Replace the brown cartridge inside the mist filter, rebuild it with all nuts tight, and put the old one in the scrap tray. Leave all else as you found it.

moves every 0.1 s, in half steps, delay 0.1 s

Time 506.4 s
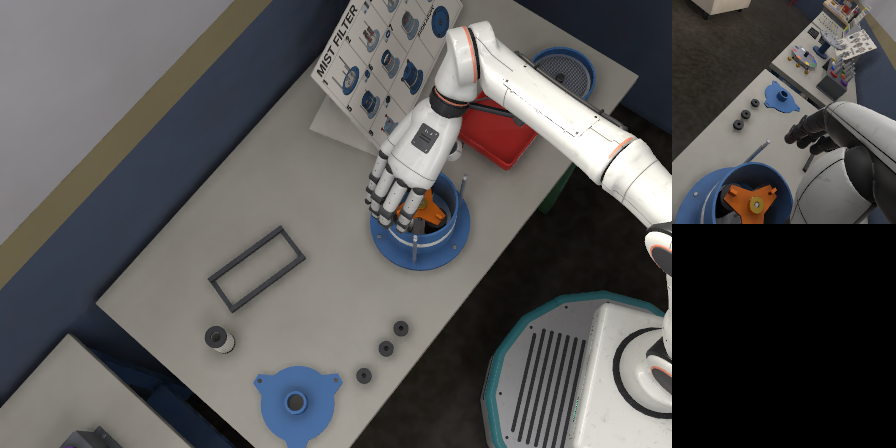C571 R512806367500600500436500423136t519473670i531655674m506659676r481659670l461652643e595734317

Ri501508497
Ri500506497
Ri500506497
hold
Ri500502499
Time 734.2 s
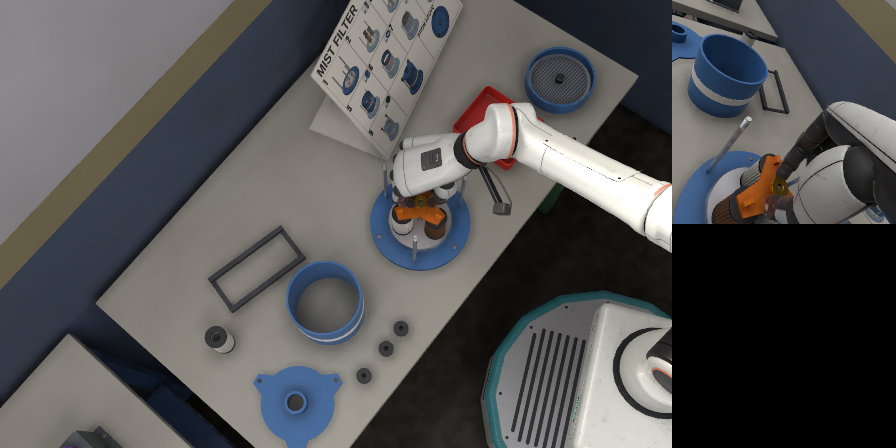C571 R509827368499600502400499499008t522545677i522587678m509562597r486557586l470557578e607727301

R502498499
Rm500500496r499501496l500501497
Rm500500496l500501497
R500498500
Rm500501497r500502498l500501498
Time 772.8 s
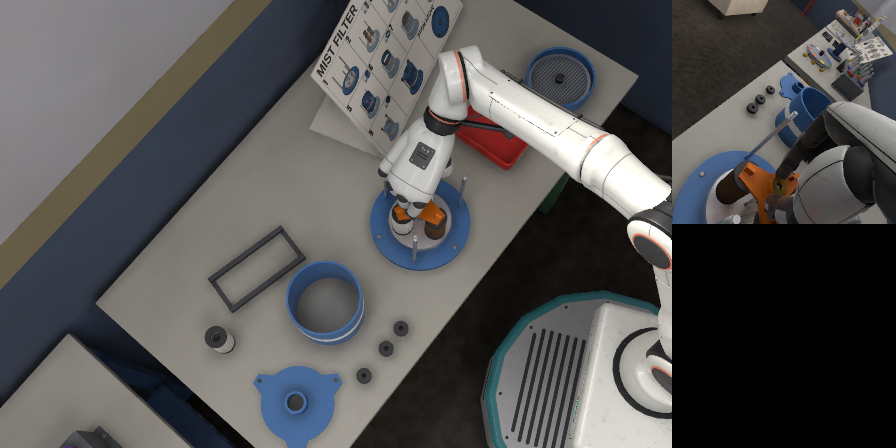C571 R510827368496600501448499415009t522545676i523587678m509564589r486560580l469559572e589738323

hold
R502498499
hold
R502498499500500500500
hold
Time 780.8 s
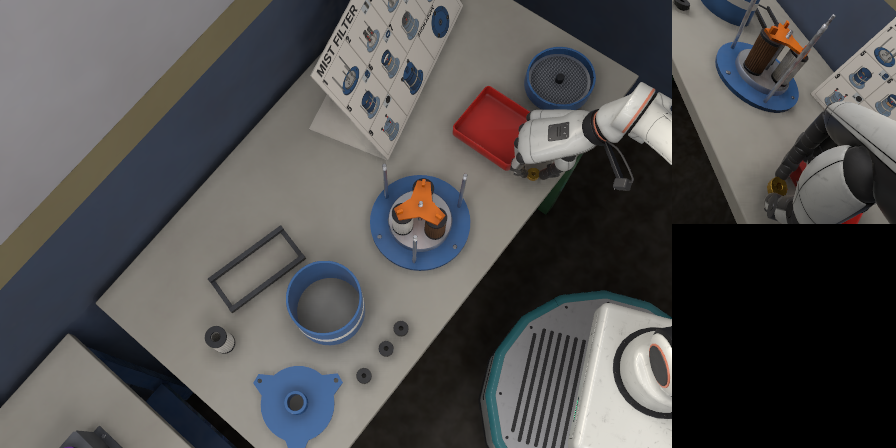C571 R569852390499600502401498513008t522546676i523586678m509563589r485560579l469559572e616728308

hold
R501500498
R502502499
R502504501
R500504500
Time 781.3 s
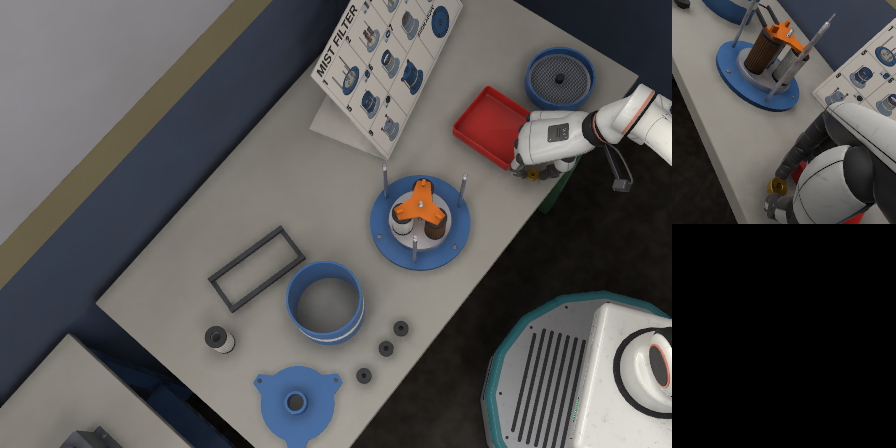C571 R569853390499600503401498513008t522546676i523586678m509563589r485560579l469559572e616728309

R500504500
R501502498
R501502498
R501504498
R498504499
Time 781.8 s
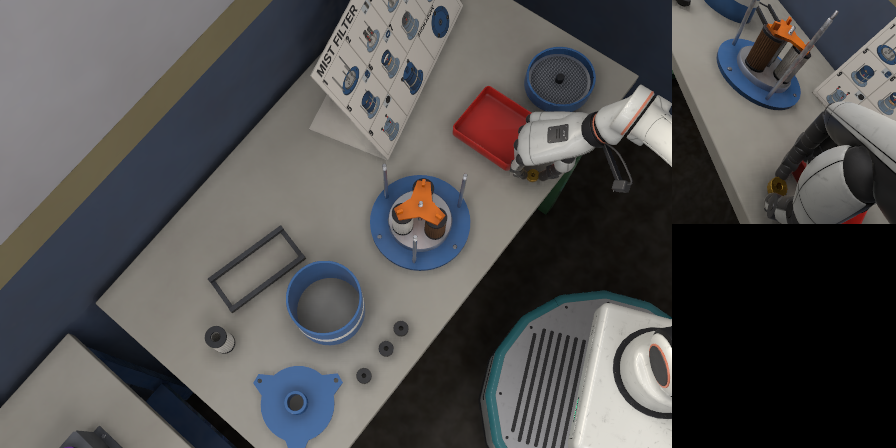C571 R569854390499600503401498513008t522546676i523586678m509563589r485560579l469559572e615728309

R498502499t500513496
R498502499
R501504498
R500504500
R500504500
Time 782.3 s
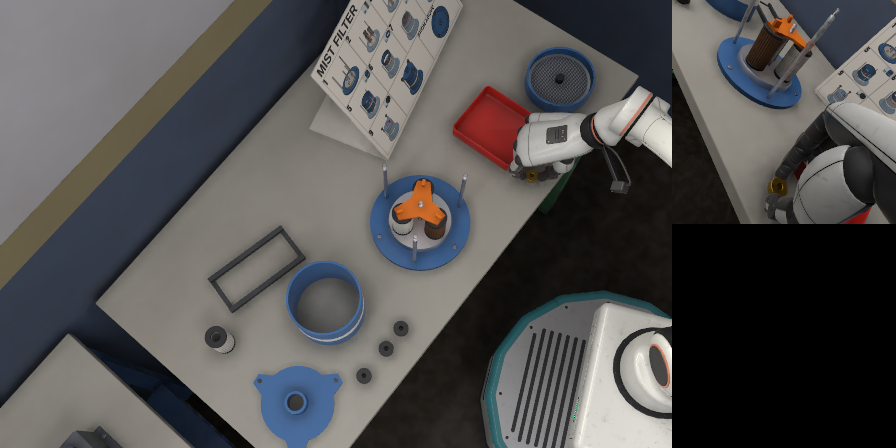C571 R569855390499600503401498513008t522546676i523586678m509563589r485560579l469559572e615728310

R501498498
R501498498
hold
hold
hold
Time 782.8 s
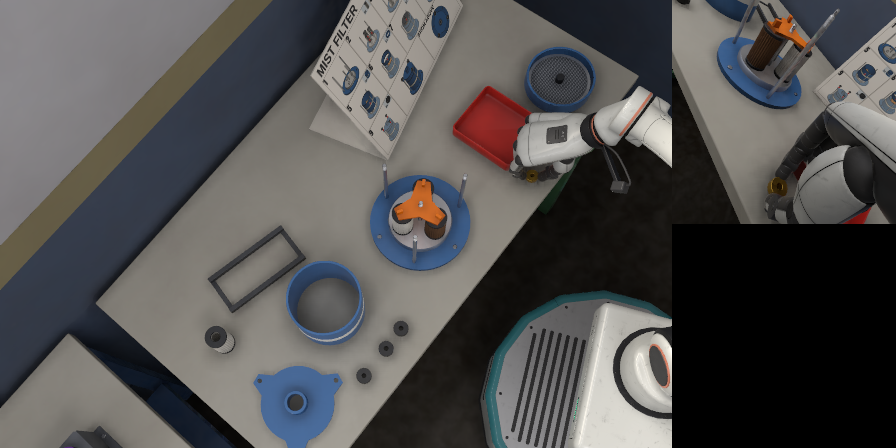C571 R569855390499600503401498513008t522546676i523586678m509563589r485560579l469559572e615728310

hold
Rt500510498i501490497
Rt500503499i500497499
Rt500499500i500501500
Rt500499500i500501500
Rt500498500i500502500
Rt500498500i500502500
Rt500495500i499506500m500500503r500499502l500499502
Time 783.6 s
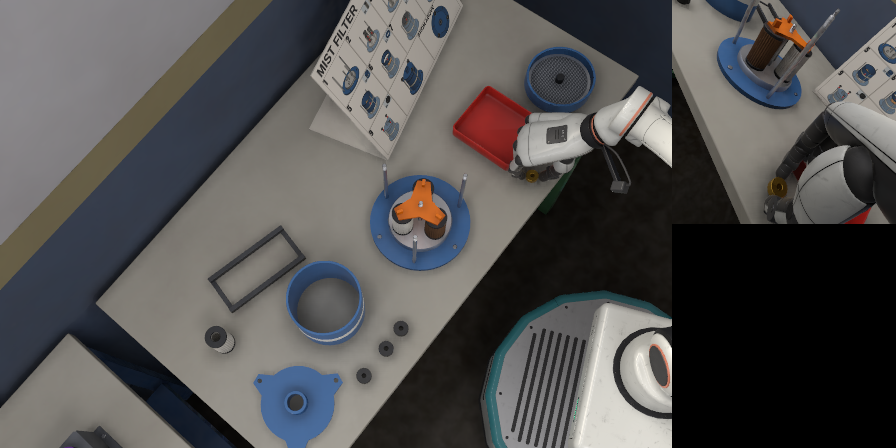C571 R569855390499600503401498513012t521543676i522589678m509563589r485560579l469559572e615728310

Rr500499505l501497504
Rm500498510r500498505l501497508
Rm500499506r500498509l501499505
Rm500497507l500500503
Rm499498505r500501505l501500502
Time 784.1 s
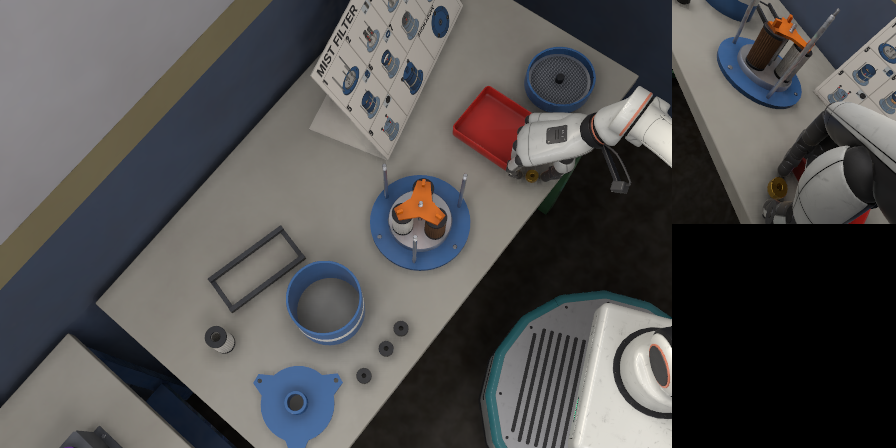C571 R569855390499600503401498513018t521538676i521595678m510561598r486557589l469557579e615728310

Rr500500503l500500502
Rm500500503r500500503l501500502
Rm500501502l500500502
Rl501500502
Rm500501502l500500502
Rm500501502l501499502
R498500499m500502502
hold
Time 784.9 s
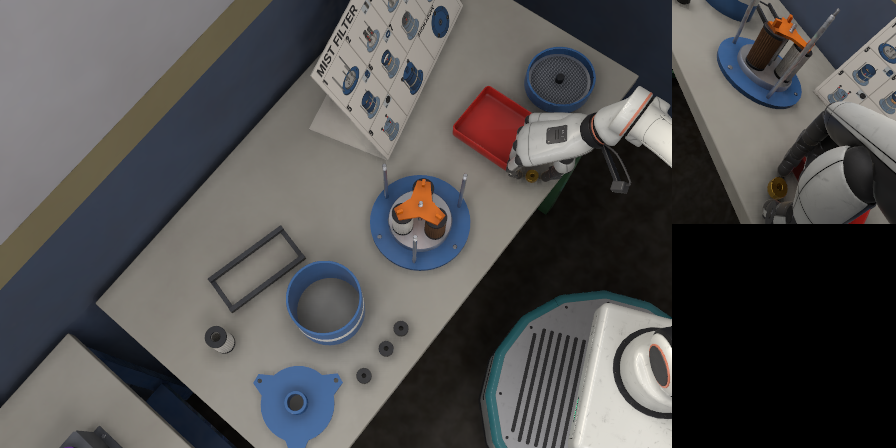C571 R568855390499600503401498513018t521538676i522595678m509561604r486558593l470556584e615728310

hold
hold
R501492498
R501484498
R502470499
R502458499
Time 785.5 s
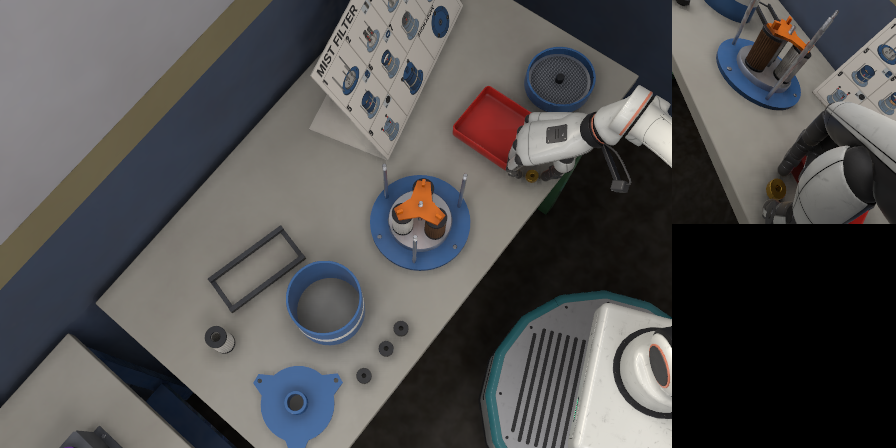C571 R568853390499600503401498513019t521538676i522595678m509562605r486557593l470555585e616728308

R502440499
R502426499
R502418499
R502414499
R502412499
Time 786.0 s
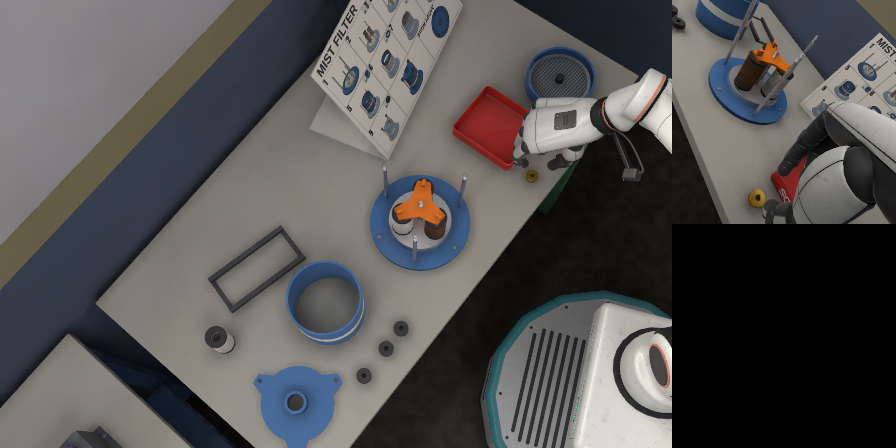C571 R569834390498600503401498513019t521538676i522595678m509562605r486557593l470555585e617726297

R502412501498502499500
R500412500
R496414499
R490414499498502501500
R480416496
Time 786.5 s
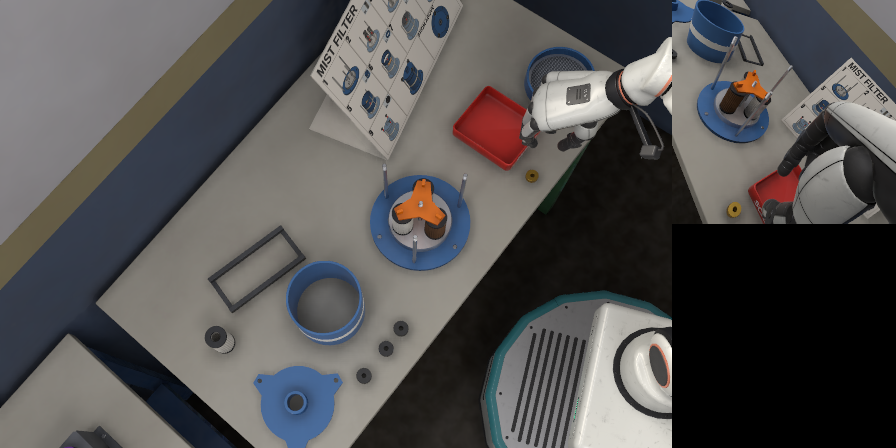C571 R569810390498600503401498515019t521538676i522595678m509562605r486557593l470555585e618726289

R462430489
R441446482498500501500
R427468480
R421486479498502501500
R416496475
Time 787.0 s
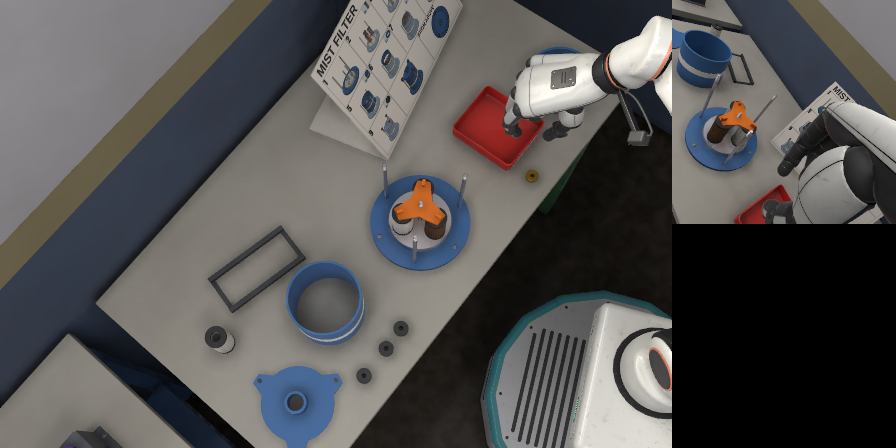C571 R555795386498600501401498516019t521538676i522595678m509562605r486557593l470555585e619726288

R414498472
R414498472501502502500
R416498475
R416498475501502504500
R418500475
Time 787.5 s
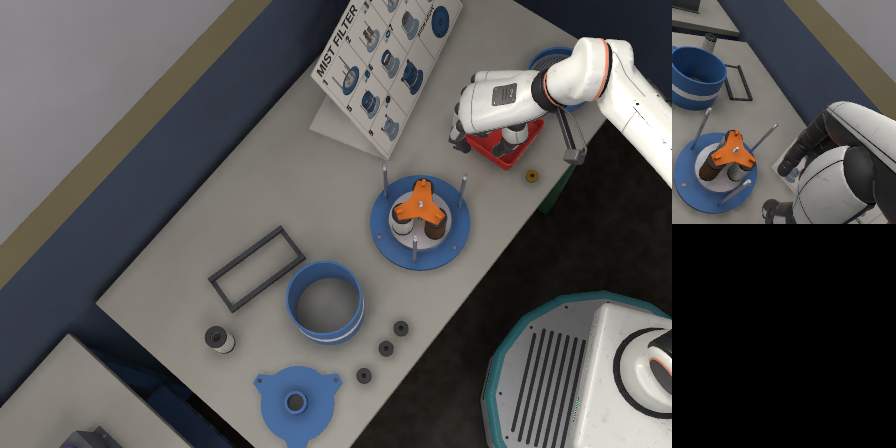C571 R531795379499600501402499517019t521538676i522595678m509562605r486557593l470555585e618726290

R418502475
R424510475
R441532480
R464552487
R483558493
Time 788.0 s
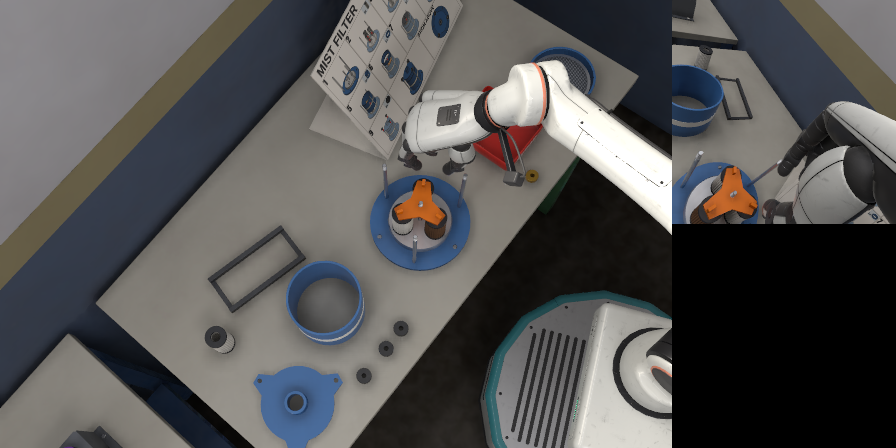C571 R512799373498600501402498518019t521538676i522595678m509562605r486557593l470555585e613726295

R497548497
R502534499
R502520501
R502508501
hold
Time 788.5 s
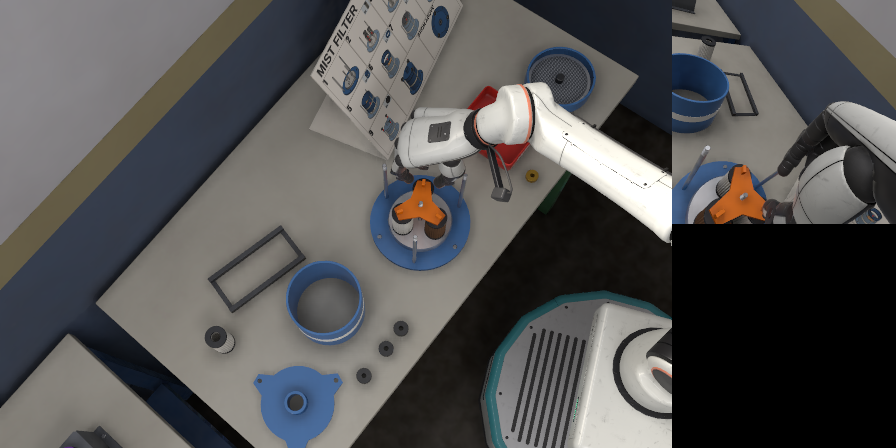C571 R510809372497600501402497518019t521538676i522595678m509562605r486557593l470555585e612726296

hold
R502500499
Rt500497500i500503499
R502506501t500491500i500508499
R500514500t500489500i500511500
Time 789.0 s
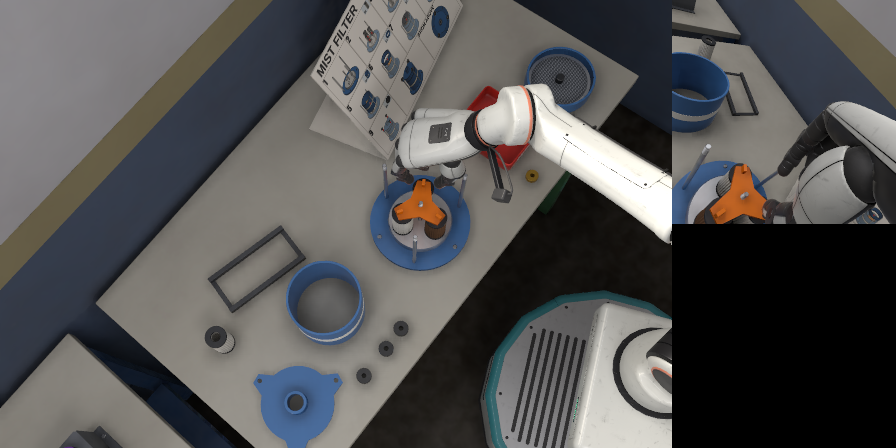C571 R511810372497600501402497518021t521537676i522596678m509562605r486557593l470555585e613726296

R501524498
R501530498
R501534498
R500534500
R500534500
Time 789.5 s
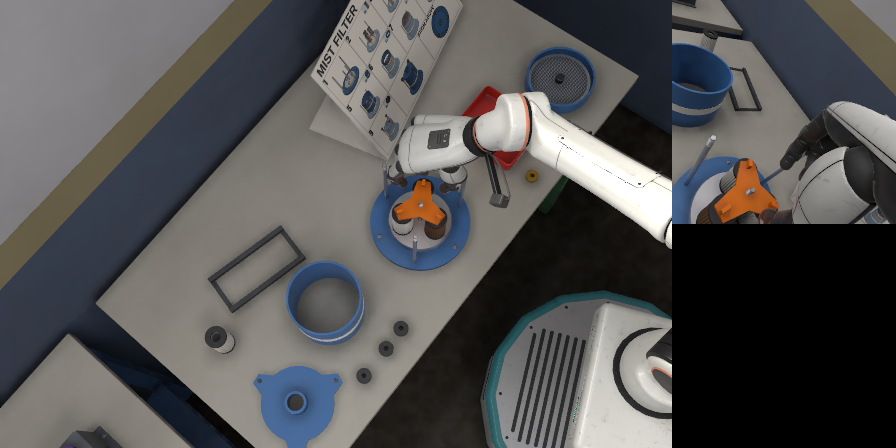C571 R510817372497600501402497518036t521527676i522606678m509562605r486557593l470555585e611726297

R500532500
R502526501
R500516500
R500506500
hold
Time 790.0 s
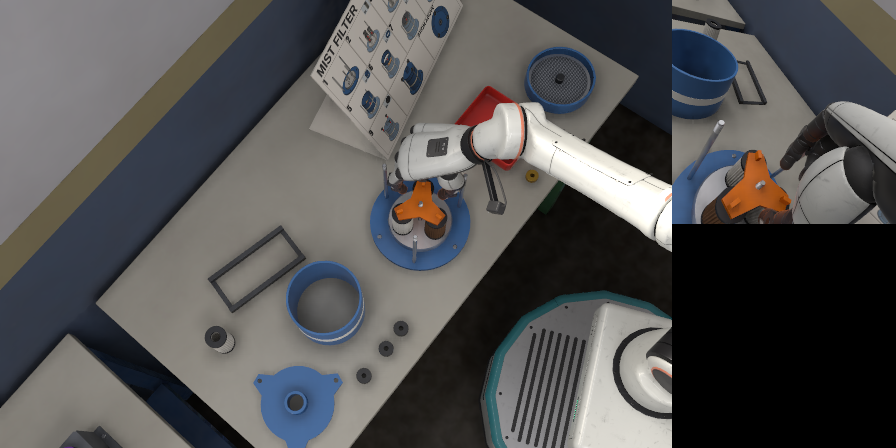C571 R510824373497600501402497518036t521527676i522606678m509562605r486557593l470555585e609727299

hold
hold
R501502498
R501506498
R502508499
R502510501
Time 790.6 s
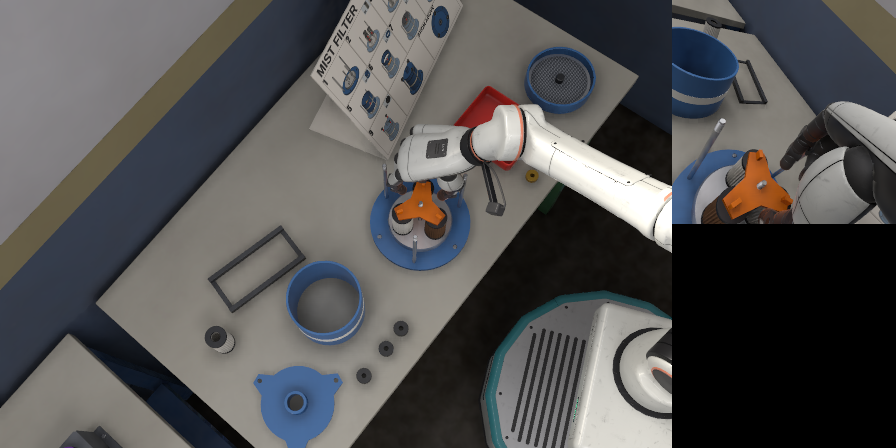C571 R510826372497600501402497518036t521527676i522606678m509562605r486557593l470555585e609727299

R502510501
R502510501
R502510501
R502510501
R502508499
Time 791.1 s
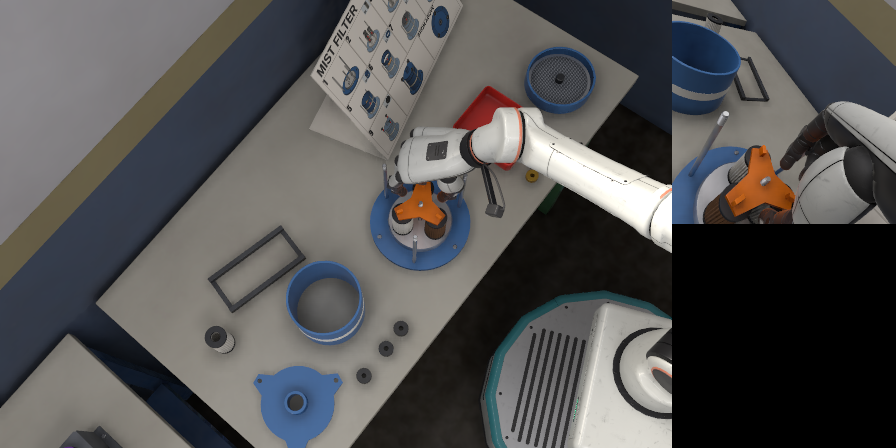C571 R510829373497600501402497518036t521527676i522606678m509562605r486557593l470555585e608727300

R502508499499498502500
R501508498
R500508500500500500500
hold
hold
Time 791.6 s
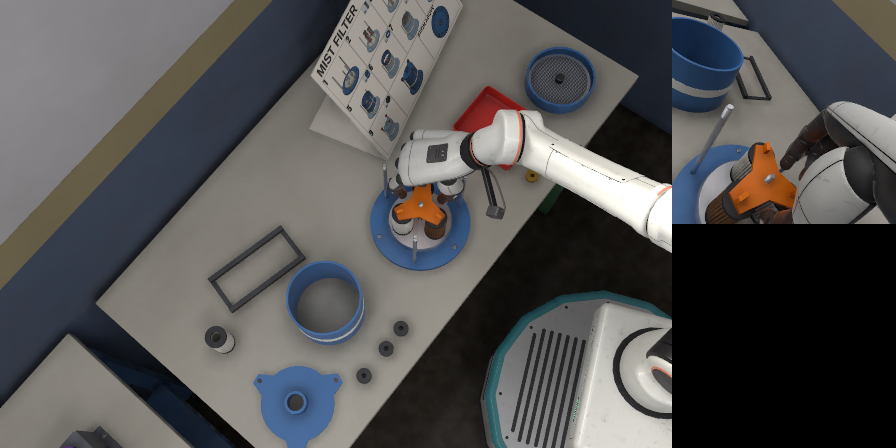C571 R510831373497600501402497517036t521527676i522606678m509562605r486557593l470555585e608727301

hold
R502500499
hold
R501500498
R501500498
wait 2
Rt500503500i500497500
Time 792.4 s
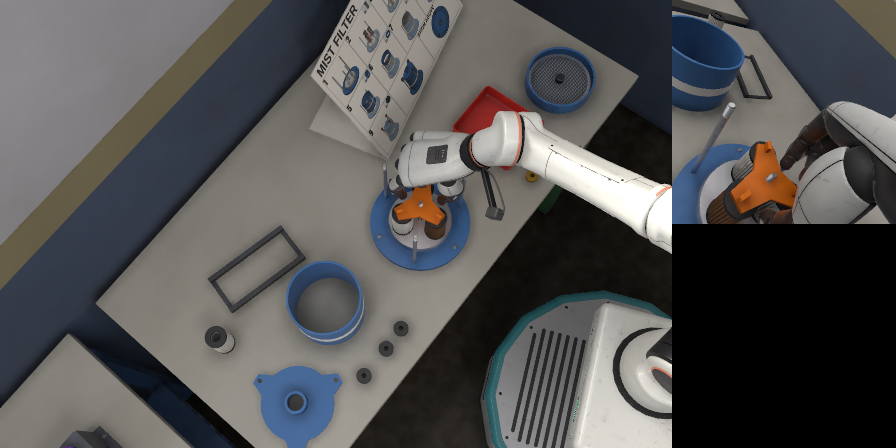C571 R510832372497600501402497517036t521527676i522606678m509562605r486557593l470555585e608727301

Rt500506500i500495500
hold
Rt500504500i500495500
Rt500503500i499495500
Rt500503500i499495500
Rt500503500i500495500
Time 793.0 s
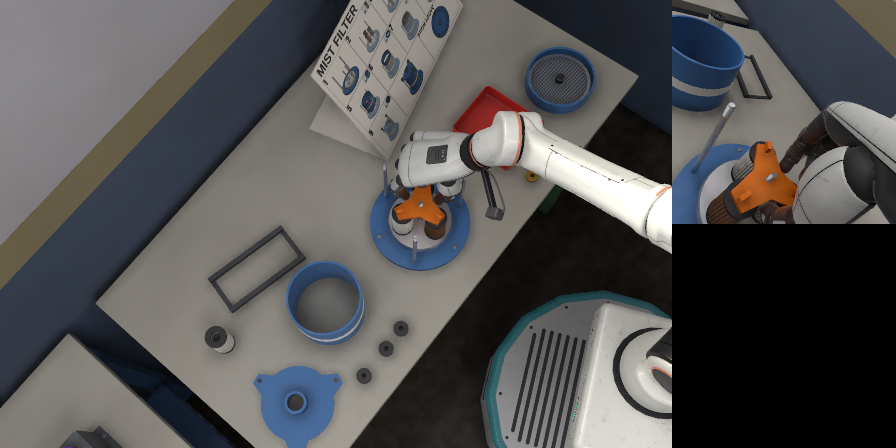C571 R510832372497600501402496517025t521534676i521599678m509562605r486557593l470555585e608727301

Rt500503500i500494500
Rt500503500i500494500
Rt500504500i500499500
Rt500504499i500494498m500500499l500500499
Rt501509498i502489497m500500496r500500496l500500497
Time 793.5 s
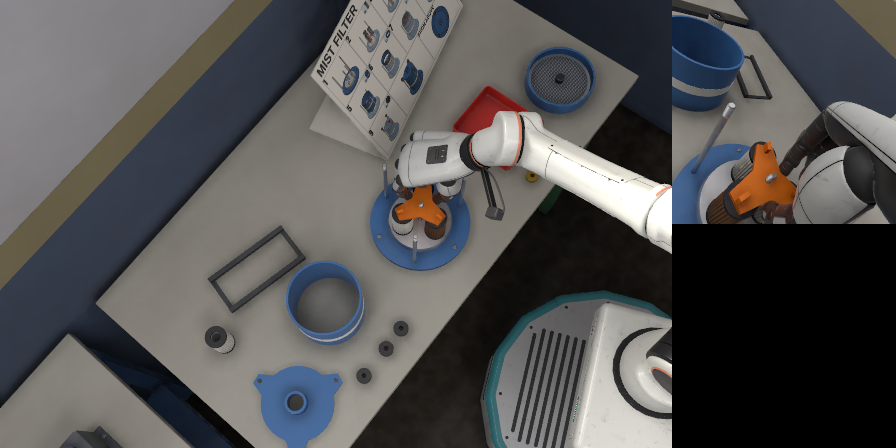C571 R510832372497600501402496517020t521537677i521595678m509562605r486557593l470555585e608727301

Rt501514496i502483495m500499495l501500496
Rt501515497m500500495r500500496l501501496
Rt501515497i502483496m500500495r500500496l501501496
Rm500500496r500501496l501501496
Rm500500496r500501496
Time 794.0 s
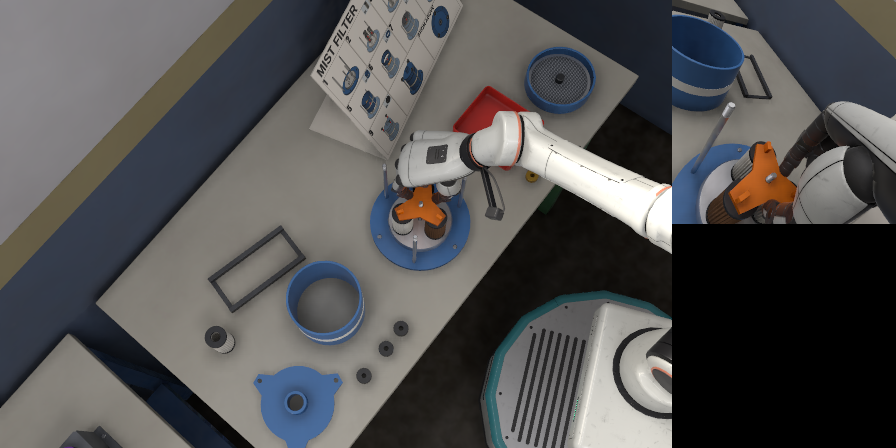C571 R510832373497600501402497517018t521538676i521593678m509562598r486558587l470556578e608727301

Rt501515496m500500496r500501496l500501497
Rm500500496r500501496l500501497
Rm500500496r500501496l500501497
Rm500501496r500501497l500501497
hold
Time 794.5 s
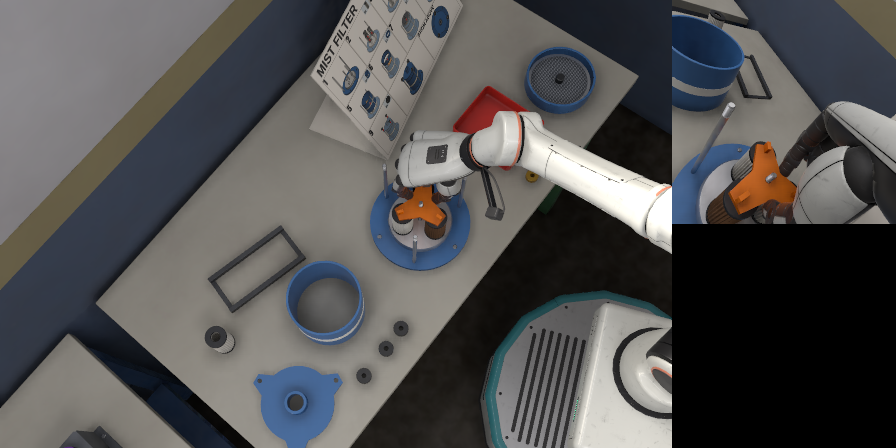C571 R510832372497600501402496517018t521538676i521593678m510562591r486559581l470558574e608727301

R502494499m499502498r499502498l500501499
R502492499
R502490499
R502492499
R502492499t501516496i503482495r500501499
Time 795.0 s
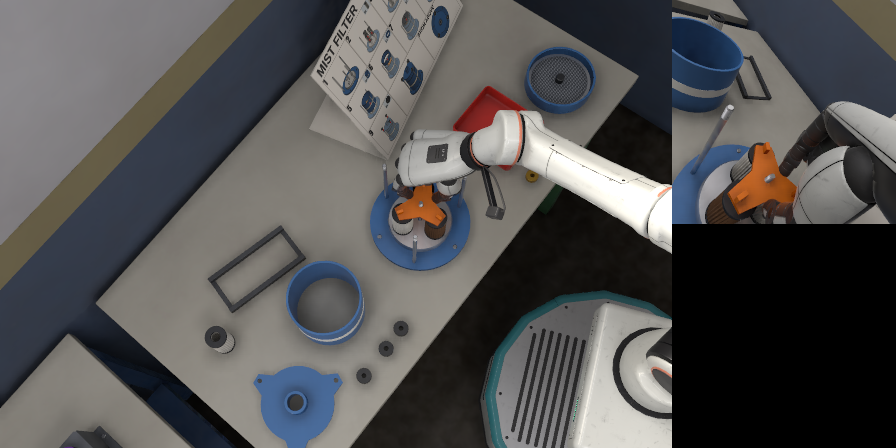C571 R510830372497600501402496517019t521538676i521593678m509564589r485560580l469559572e608727301

R501492498
hold
hold
hold
Rt502524493i504474491
Rt502530491i505469489
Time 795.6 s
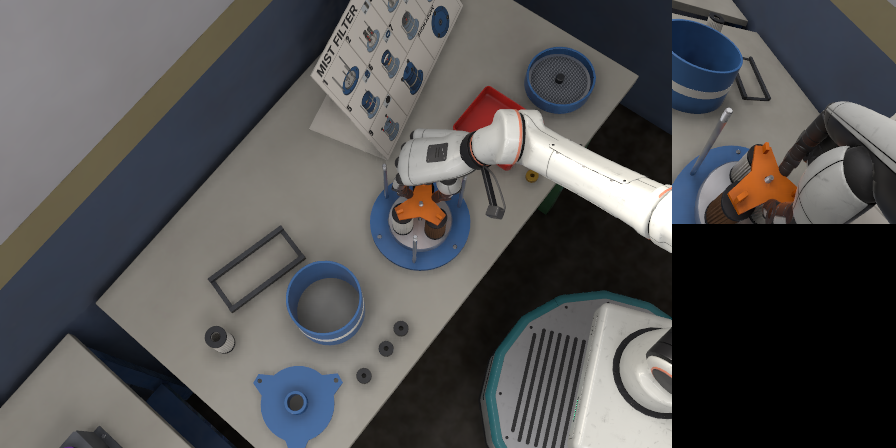C571 R510830372497600501402497517019t521538676i521593678m509564589r486561579l469559572e608727300

Rt503531490i506467488
R502498499
hold
hold
hold
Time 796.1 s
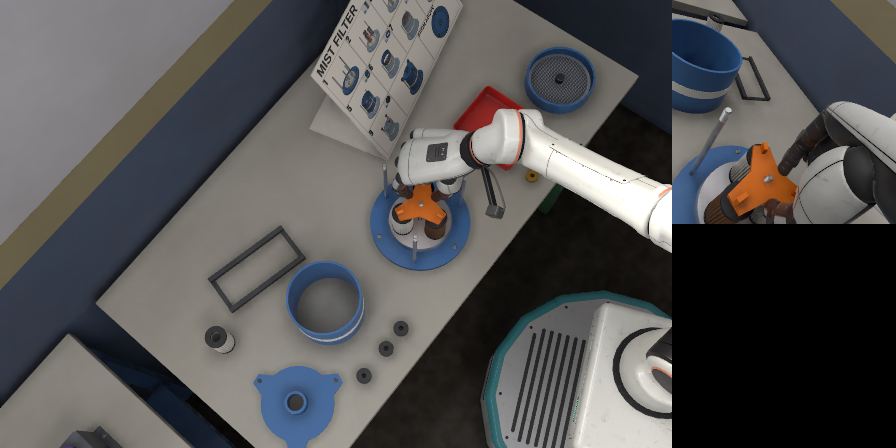C571 R510830373497600501402496517018t521539676i523593678m509564589r486561579l469559572e608727301

R503496497
R502494499
R502492499
R503490497
R503490497
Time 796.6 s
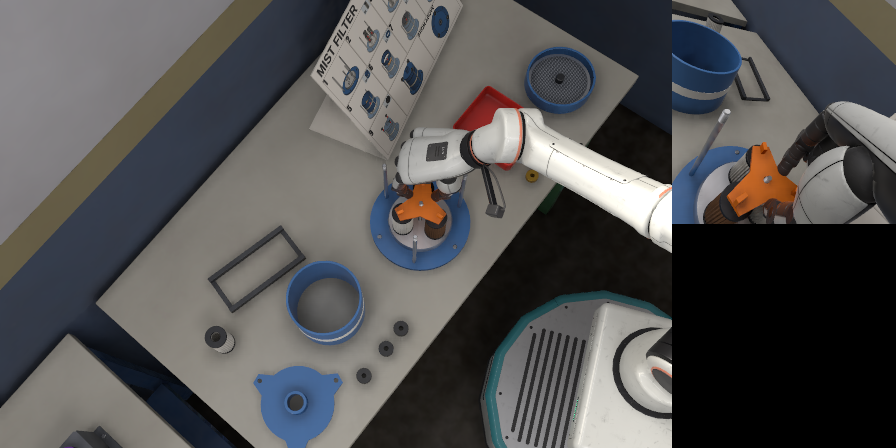C571 R510828373497600501402496517018t521539676i523593678m509564589r486561579l469559572e609727300

R503492497
hold
R503496497t505530491
hold
hold
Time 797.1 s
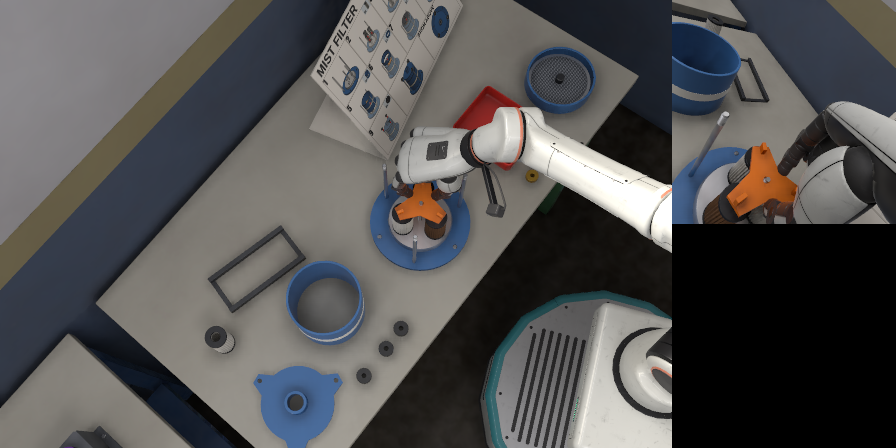C571 R510828373497600501402496517018t521539676i523593678m509564589r486561579l469559572e609727300

R503498497498500501500
R503498497496500501500
R502498499494500500500
R502498499491500502500
R502498499493500502500
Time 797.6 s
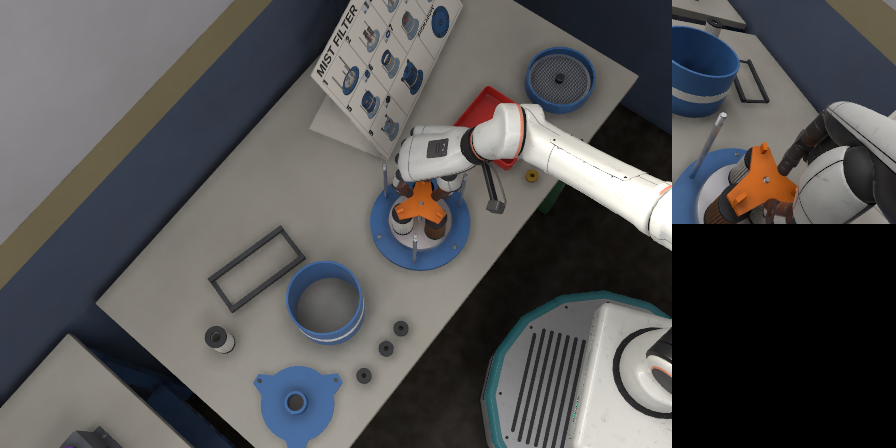C571 R510828373496600497402496518018t521539676i523593678m509564589r486561579l469559572e608727301

R500500500493498502500
R500500500491498502500
R502500501491500502500
R502500501
hold
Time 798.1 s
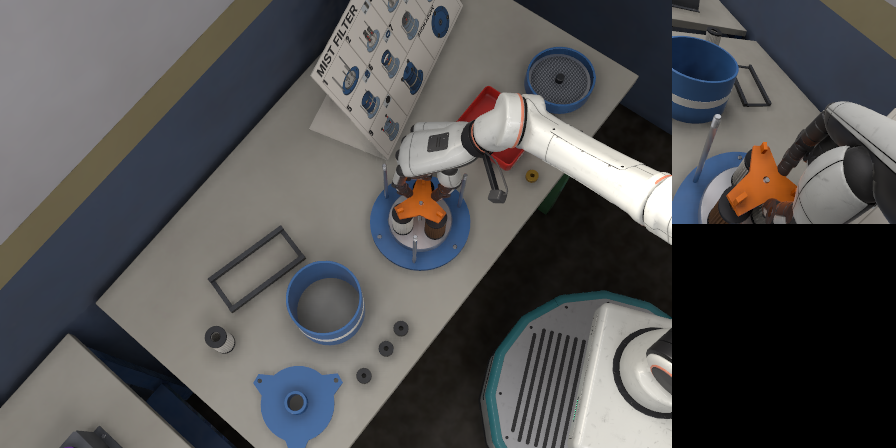C571 R510828373494599491402496518018t522539676i523592678m509564589r486561579l469559572e606728304

Rt505531490
hold
hold
hold
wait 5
R501496498
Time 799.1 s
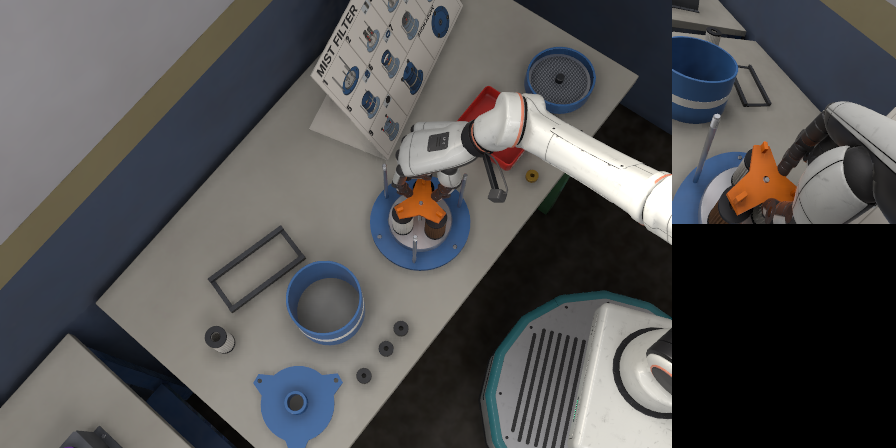C571 R510828373495599491402496518018t522539676i523592678m509564589r486561579l469559572e606728304

R502494501
hold
hold
hold
R501496498
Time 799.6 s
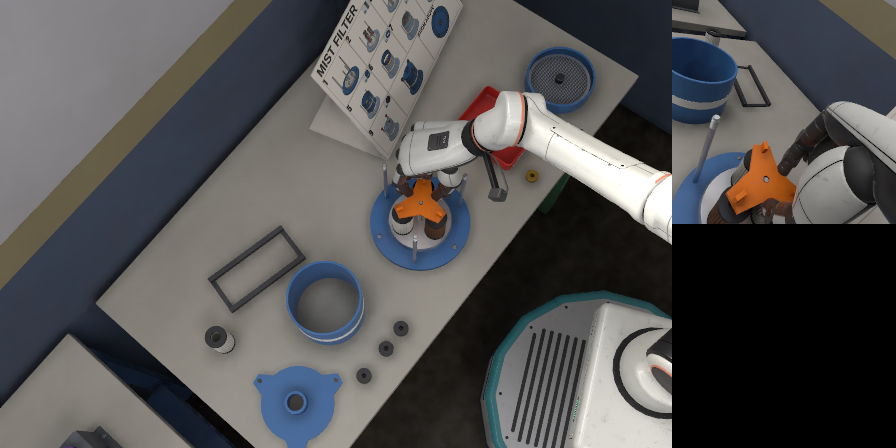C571 R510828373495599491402496518018t523539676i523592678m509564589r486561579l469559572e606728304

R501492498
R502490499
R502490499
R500490500
R500490500
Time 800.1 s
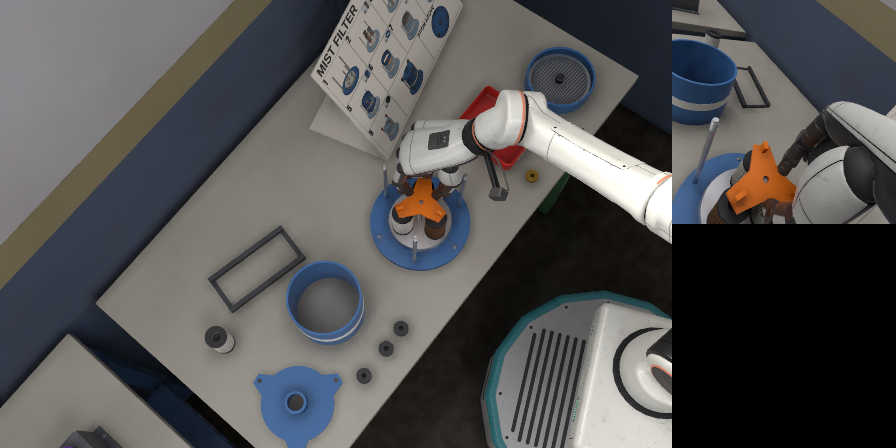C571 R510826373494599491402496518018t523539676i523592678m509564589r486561579l469559572e607728304

R501490498
R502490499
R502492499
hold
hold
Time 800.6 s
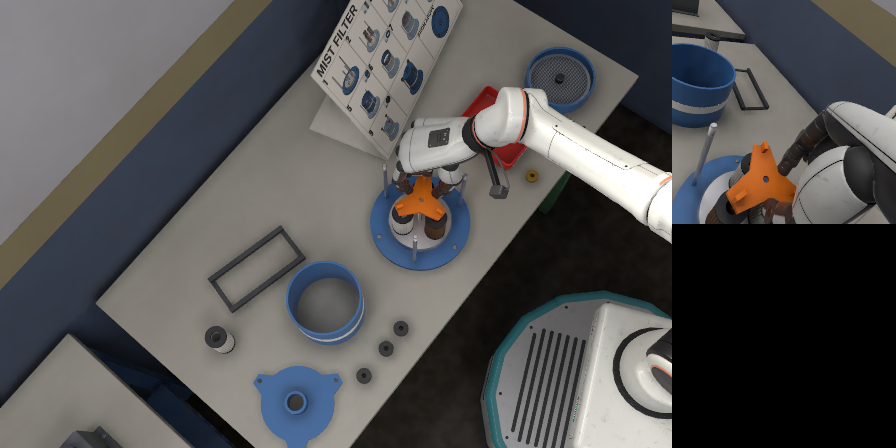C571 R510824373495599491402496518018t523539676i523592678m509564589r486561579l469559572e607727303

hold
R501494498
R501488498
R502478501
R502470501
R502458501
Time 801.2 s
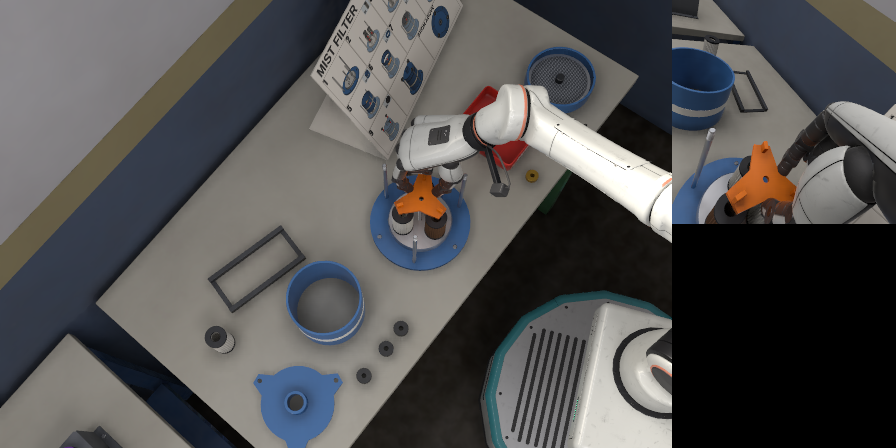C571 R510820373494599491402496518018t523539676i523592678m509564589r486561579l469559572e608727302

R501448498
R500438500498500499500
R498430499
R493430489
R482436476
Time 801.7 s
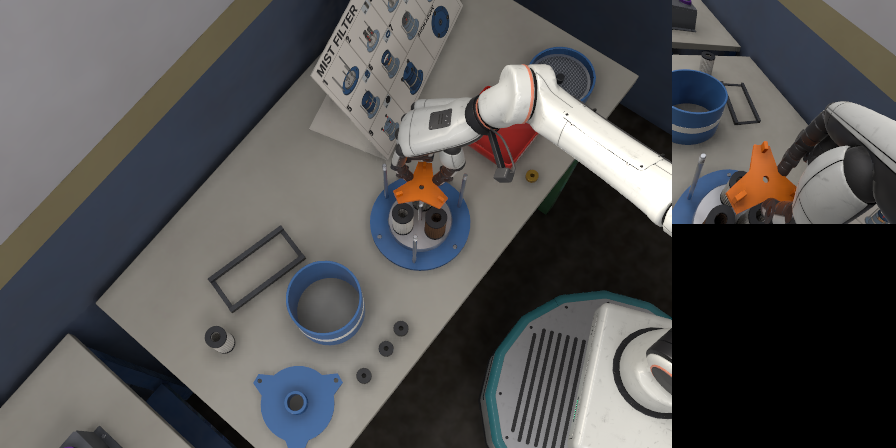C571 R509803372494599490402496518018t523539676i523592678m509564589r486561579l469559572e610727299

R470456460
R462478447500498500500
R459494442500492500500
R459502442500488500500
R459504442499486502500
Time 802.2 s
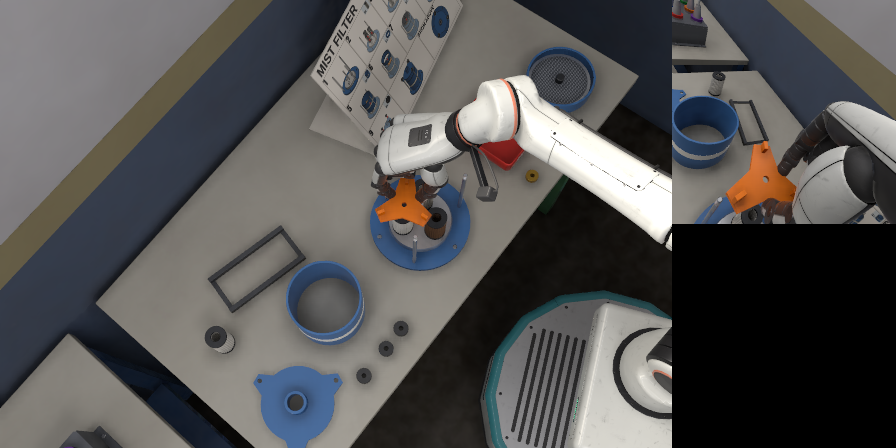C571 R499797359496599490401497513018t523539676i523592678m509564589r486561579l469559572e611726296

R458504439501484502500
R457504441501484502500
R454502443499484502500
R454502443499484502500
R455502441499484502500
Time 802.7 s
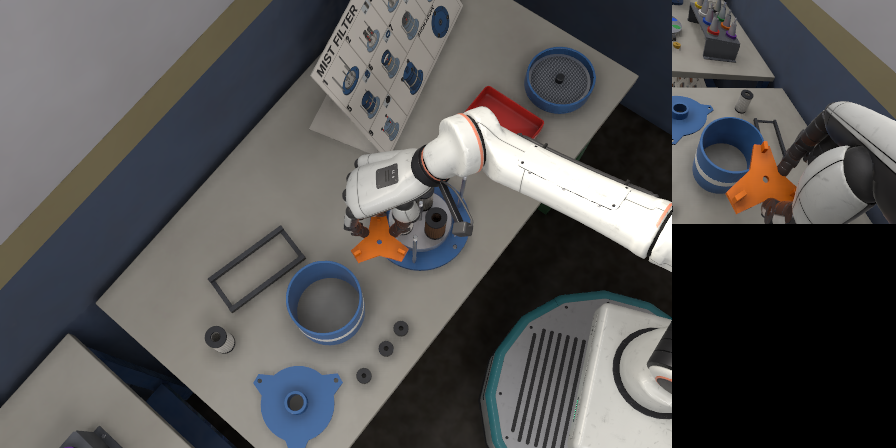C571 R487799342497600491400497497018t523539676i523592678m509564589r486561579l469559572e607727297

R458502439499484502500
R460500438499484502500
R459502440499484502500
R457504441499484502500
R457506441499484502500
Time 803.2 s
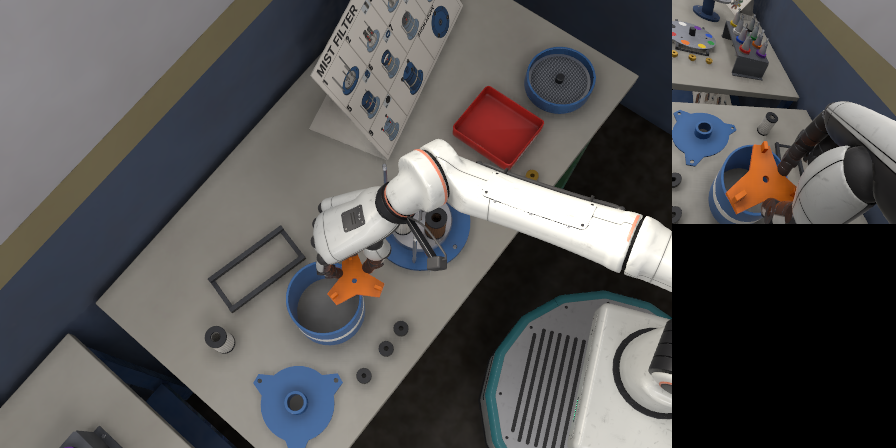C571 R475800326498600491402497482018t523539676i523592678m509564589r486561579l469559572e600728298

R459504442499484502500
R459502442499484502500
R459502442499484502500
R457504441499484502500
R457504441499484502500
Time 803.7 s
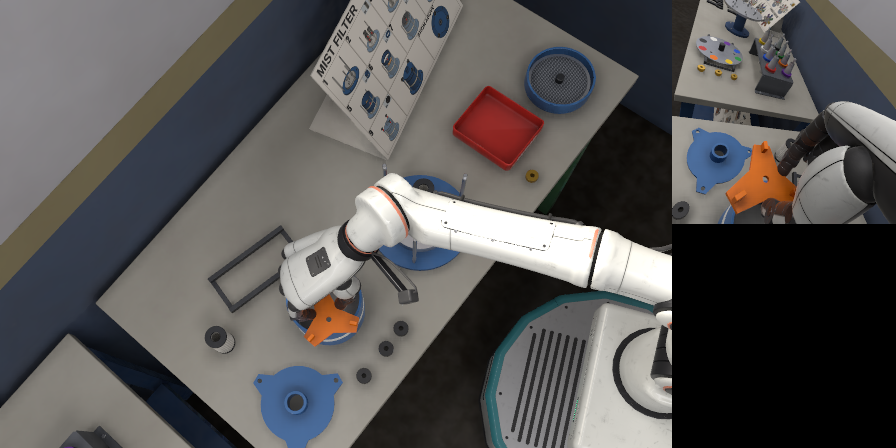C571 R463801309500600492406497466018t523539676i523592678m509564589r486561579l469559572e590731298

R459502442499484502500
R461500442499486502500
R463500443499486504500
R463500443499484504500
R460506444499484502500
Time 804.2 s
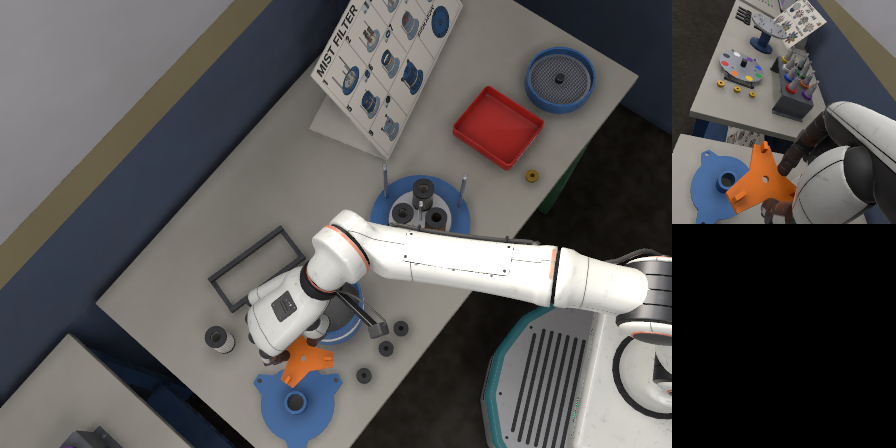C571 R451802293500600493412497453018t523539676i523592678m509564589r486561579l469559572e578736297

R460514446499486502500
R465532456
R474548467
R484560483499500502500
R495566496
